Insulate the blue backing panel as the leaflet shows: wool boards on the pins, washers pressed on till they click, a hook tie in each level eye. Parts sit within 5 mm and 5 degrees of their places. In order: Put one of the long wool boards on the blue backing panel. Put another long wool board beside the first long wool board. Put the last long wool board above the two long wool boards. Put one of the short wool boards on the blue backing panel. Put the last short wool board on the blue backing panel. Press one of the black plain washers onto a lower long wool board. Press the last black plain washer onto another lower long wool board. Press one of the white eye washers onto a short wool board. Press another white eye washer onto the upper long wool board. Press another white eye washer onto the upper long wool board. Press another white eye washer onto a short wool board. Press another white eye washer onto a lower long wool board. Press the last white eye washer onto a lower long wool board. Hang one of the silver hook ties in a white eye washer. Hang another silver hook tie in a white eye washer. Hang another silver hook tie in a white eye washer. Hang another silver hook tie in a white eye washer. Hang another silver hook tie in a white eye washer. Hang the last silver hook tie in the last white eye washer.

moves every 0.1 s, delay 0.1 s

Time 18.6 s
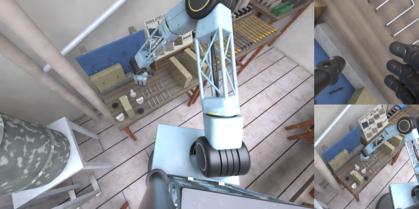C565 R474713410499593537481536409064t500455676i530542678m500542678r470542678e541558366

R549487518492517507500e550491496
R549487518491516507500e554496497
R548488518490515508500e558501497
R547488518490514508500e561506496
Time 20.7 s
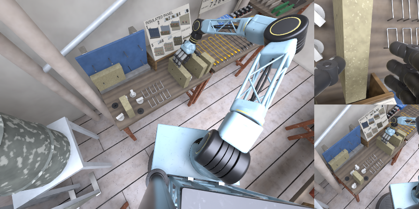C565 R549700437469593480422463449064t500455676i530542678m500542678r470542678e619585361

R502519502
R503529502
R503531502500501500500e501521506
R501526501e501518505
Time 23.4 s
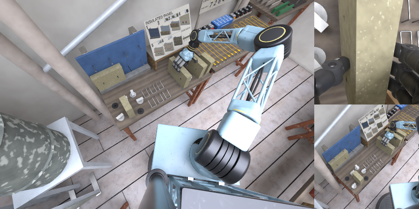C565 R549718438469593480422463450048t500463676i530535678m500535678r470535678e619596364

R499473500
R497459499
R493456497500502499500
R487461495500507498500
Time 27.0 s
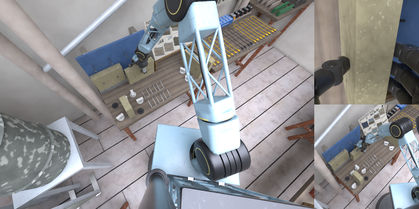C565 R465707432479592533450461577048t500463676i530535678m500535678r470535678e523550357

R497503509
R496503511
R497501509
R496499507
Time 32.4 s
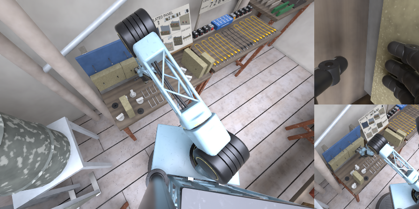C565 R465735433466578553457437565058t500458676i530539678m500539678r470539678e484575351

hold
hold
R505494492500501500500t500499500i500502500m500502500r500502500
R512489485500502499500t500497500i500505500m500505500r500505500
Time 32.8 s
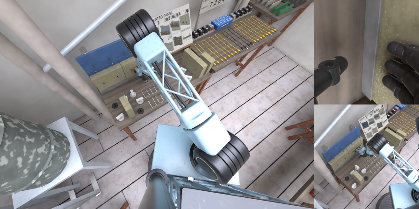C565 R464736435466578553457437565057t500458676i530539678m500539678r470539678e484576352

R519486483501505496500i500504500m500504500r500504500
R523486488501508493500i500502500m500502500
R523488493502512491500
R525487497503515490500
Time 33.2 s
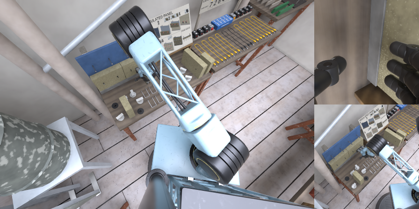C565 R470731429472579555459438567063t500456676i530543678m500543678r470543678e480570345

R526488499505517489500
R527489502505517489500
R527489504506518489500
R529489506506518489500
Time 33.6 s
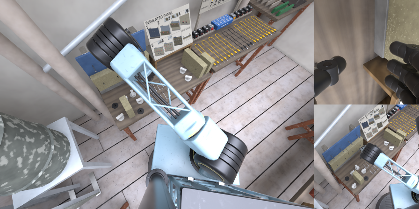C565 R481726429495578563465440572063t500456676i530543678m500542678r470543678e466572331

R528489506507518490500
R529489508508518491500
R530489509509518492500
R532489510509518493500
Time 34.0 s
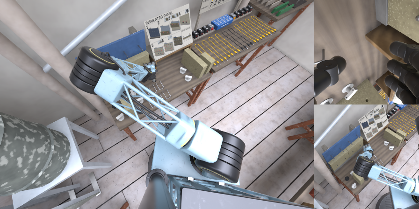C565 R494722432520572567476438574063t500456676i530543678m500542678r470543678e450584316

R533489511509518494500
R536489513509518495500
R538488514509518497500
R541487515509518499500
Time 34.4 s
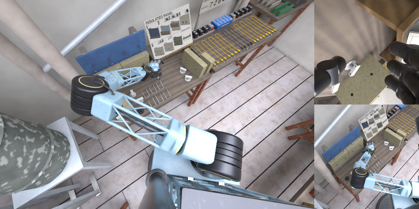C565 R508717436542562567489431571063t500456676i530543678m500542678r470543678e441604306

R545486516508519502500
R547485517508518504500
R550484517506517507500
R551484517504516510500
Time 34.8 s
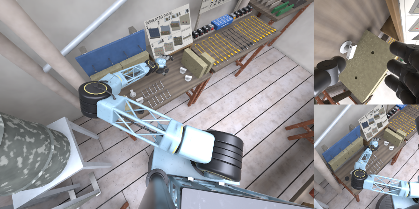C565 R526712443556556560508423564064t500456676i530543678m500542678r470543678e441615310

R551483518502514513500
R549484517500513514500
R547484517498511516500
R545484516496510517500e559441550
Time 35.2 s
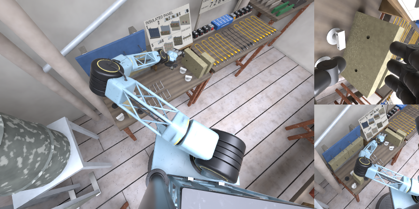C565 R546705449558564550533425557064t500456676i530543678m500542678r470543678e454600329

R544485516495509517500e560450544
R542488515494509517500e559462539
R540489515493508517500e562468538
R540491514492507517500e564473535
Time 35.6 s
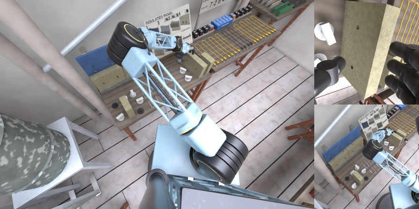C565 R563700456548579538557438555064t500456676i530543678m500542678r470543678e477581348

R538494513492506515500e562480532
R535498512492505513500
R527504510495504509500
R518508506497502505500
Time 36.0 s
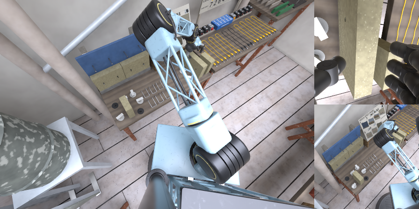C565 R578698461534591525572458554064t500456676i530543678m500542678r470543678e500574361

R508508502
hold
hold
R500499500
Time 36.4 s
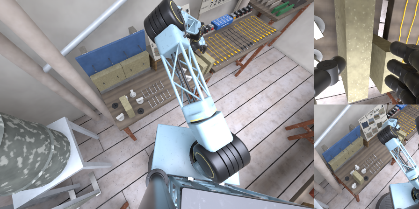C565 R583701462531593522575462554064t500456676i530543678m500542678r470543678e507575365

hold
R500504500
R500513499
R500522498
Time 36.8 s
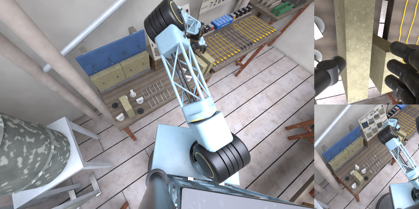C565 R583702462531593522575462554064t500456676i530543678m500542678r470543678e507575365

R500529498
R499529498
R500523499
R500517499t500502500i500498500m500498500r500497500
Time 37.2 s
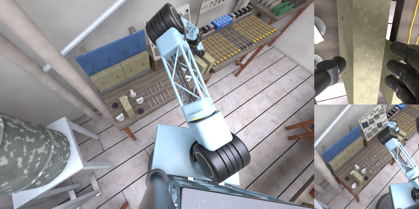C565 R583713462531593522575462554064t500456676i530543678m500542678r470543678e508581368

R501514499t500504500r500498500
R500511499t500501500i500499500m500499500r500499500
Rt500502500i500498500m500498500r500499500
Rt500500501i500499500m500499500
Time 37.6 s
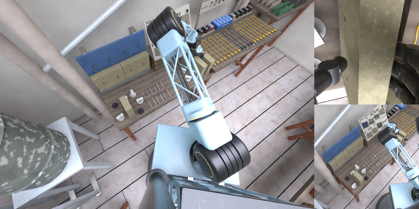C565 R583718461531593522575462554060t500458676i530541678m500541678r470541678e509584369

hold
R500500500t500503500i500497500m500497500r500497500
R501500501t500505500i500495500m500494500r500494500
Rt500506500i500495500m500495500r500495500
Rt500505500i500495500m500495500r500495500
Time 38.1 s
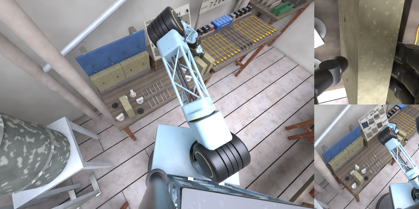C565 R583718462531593522575462554056t500459676i530539678m500539678r470539678e509584369

Rt500501500i500495500m500499500r500499500
Rt500507498i500497499m500497499r500497499
Rt500514496i500494498m500493498r500494498
Rt500522494i500491498m500490498r500490498
hold
Ri500490498m500490498r500490498
hold
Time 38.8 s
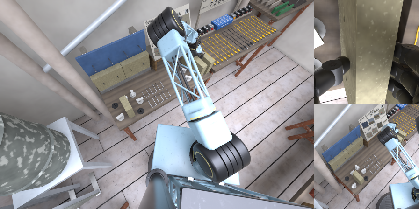C565 R583718462531593522575462554049t500463676i530535678m500535678r470535678e509584370

R501499500
hold
hold
R500500500
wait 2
R500488500e497494497
R499476499e496485493
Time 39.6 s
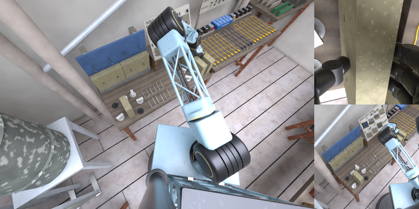C565 R583718462531593522575462554048t500463676i530535678m500535678r470535678e509584370

R494467498499498502500e498476490
R488467494497495504500e502471489
R480470491495491506500
R471473487494487508500
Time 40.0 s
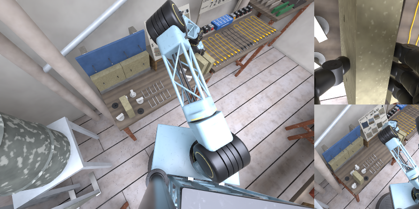C565 R581707461528594522574465557048t500463676i530535678m500535678r470535678e509576366

R465477485493485510500
R462480484493485511500
R459483483494485511500
R457484482495484511500
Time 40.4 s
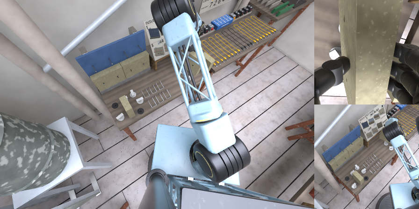C565 R567698455512598517565479573048t500463676i530535678m500535678r470535678e514561361

R455485481495483512500e513475488
R454486480495483512500
R451487480497483511500
R450487479498483510500
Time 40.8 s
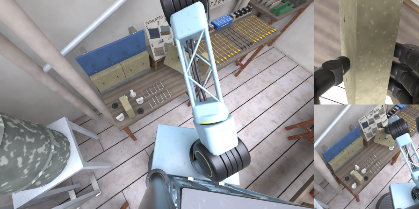C565 R549692447494599512549492587048t500463676i530535678m500535678r470535678e519550355

R450487478500484510500
R449487478501484509500
R449487478502484508500e502482485
R448487478502484507500
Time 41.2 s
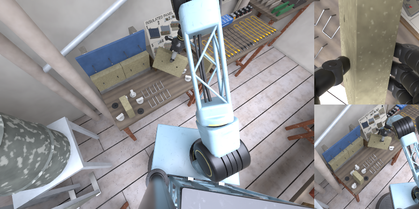C565 R529687439480598509528497596048t500463676i530535678m500535678r470535677e522541349

R448488478504485506500
R449488479505486504500
R450487478506486502500
R448486478507486501500e490484477
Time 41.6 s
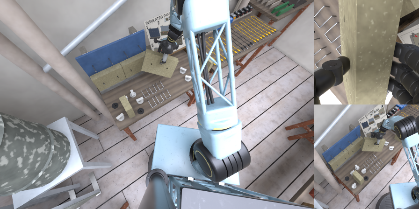C565 R507682430471595509507493599048t500463676i530535678m500535678r470535677e521534342

R448487477508486500500e488485476
R448487477509487499500e486485475
R449487478509487498500e484486474
R448487478510487496500
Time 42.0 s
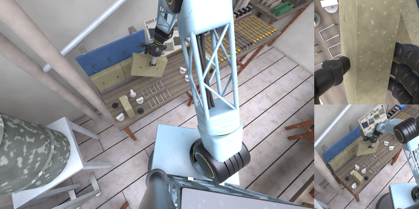C565 R486677421469594514488482598048t500463676i530535678m500535678r470535677e517527332

R447487479511487495500
R446487481511487494500
R446487484511487493500e473496473
R447488488511488492500e473499475
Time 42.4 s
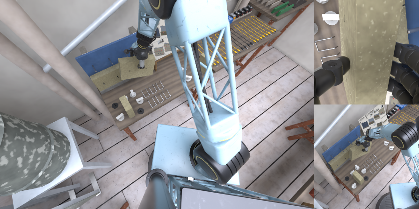C565 R465672413472593522469469590048t500463676i530535678m500535678r470535677e508523321

R450490494510490492500e470504479
R456492502508492493500
R468495510505495496500
R479497514
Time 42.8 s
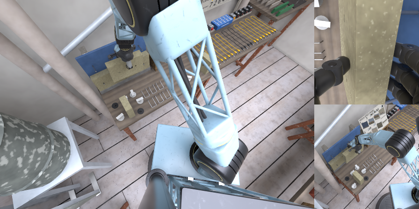C565 R445668411478592531452462579048t500463676i530535678m500535678r470535677e496525312

R492499511501499500500
hold
hold
hold
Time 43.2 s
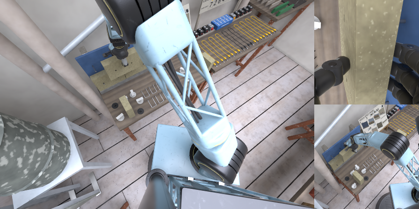C565 R439667414479592532450461577048t500463676i530535678m500535678r470535677e492528313

hold
hold
R500502505501500501500
R499504509
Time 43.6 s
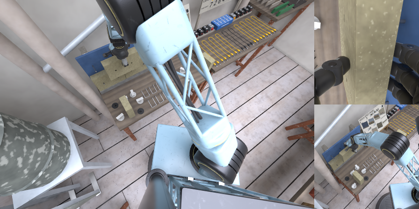C565 R439667414478592533450461577048t500463676i530535678m500535678r470535677e492528313

R498503511501500501500
R495500509
R496498507
R496499507
